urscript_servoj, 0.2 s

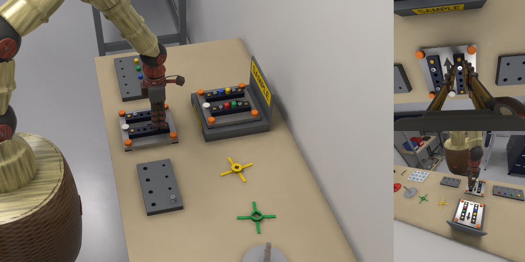R joints -30 19 40 93 0 28 -148, 487 264 65, 0 0 -100, -4 -100 0, 19. Torso joints 265. Base. Camera 308 -1055 1298, 17 70 -69, 97 -23 0
servoj([-0.5236, 0.3341, 0.6898, 1.6152, -0.0015, 0.4943, -2.5768])
rq_move(219)
set_torso([0.265])
set_base([0.000, 0.000, 0.0000])

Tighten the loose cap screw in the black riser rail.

servoj([-0.5229, 0.3359, 0.6908, 1.6147, -0.0015, 0.4926, -2.9080])
rq_move(255)
set_base([0.000, 0.000, -0.0001])
